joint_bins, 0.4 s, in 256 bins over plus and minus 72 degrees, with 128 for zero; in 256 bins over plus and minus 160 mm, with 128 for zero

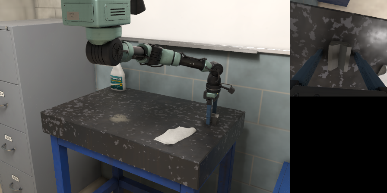R joints -7 80 101 57 -87 -76 -145, 562 -201 20, 0 0 -100, -100 -7 0, 80. Torso joints 676. Camera -640 -626 552, 79 53 -32, 55 -83 0

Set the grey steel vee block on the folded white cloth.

128 128 128 128 128 128 128 82 128
